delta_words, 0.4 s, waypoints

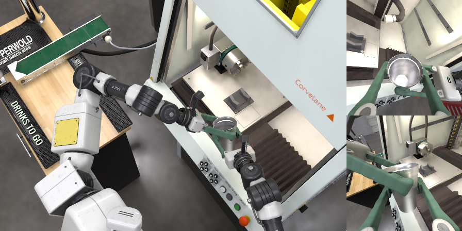R 163 1380 569, -26 52 82, 96 1 29, 71. L 161 1351 584, 86 50 -4, 26 -52 -81, 87. Camera 1776, -2 90 43, 100 2 0

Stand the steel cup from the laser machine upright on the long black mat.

R away 1 tipaway 0 open 43 L up 1 near 2 tipaway 0 close 10
